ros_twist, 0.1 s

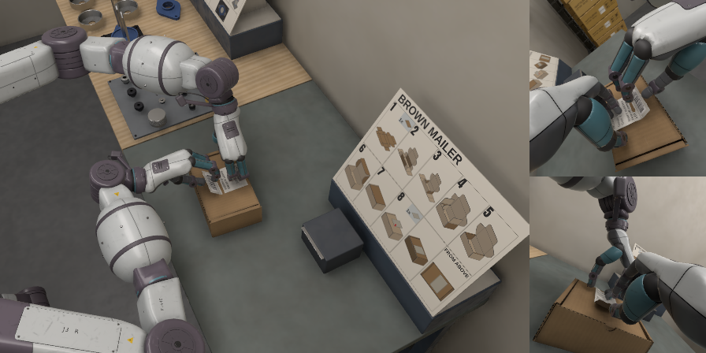R 694 -12 119, 63 -9 -77, 75 -16 64, 21, tips 22 37 153, 30 78 155, 6 78 154. L 769 9 99, 1 13 -99, 2 99 13, 40, tips 22 -28 153, 30 -88 154, 5 -89 154. Base. Camera 488 -785 1201, 26 53 -81, 90 -44 0

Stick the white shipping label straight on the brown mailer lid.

right_twist: {linear: {x: -0.020, y: 0.001, z: 0.007}, angular: {x: 0.00, y: 0.00, z: 0.00}}
right_gripper: {position: 0.020}
right_thumb: {thumb_x: 0.000, thumb_y: 0.000, thumb_z: 0.000}
right_index: {index_x: 0.000, index_y: 0.000, index_z: 0.000}
right_middle: {middle_x: 0.000, middle_y: 0.000, middle_z: 0.000}
left_twist: {linear: {x: 0.000, y: 0.000, z: 0.000}, angular: {x: 0.00, y: 0.00, z: 0.00}}
left_gripper: {position: 0.055}
left_thumb: {thumb_x: 0.000, thumb_y: 0.000, thumb_z: 0.000}
left_index: {index_x: 0.000, index_y: 0.000, index_z: 0.000}
left_middle: {middle_x: 0.000, middle_y: 0.000, middle_z: 0.000}
cmd_vel: {linear: {x: 0.000, y: 0.000}, angular: {z: 0.00}}
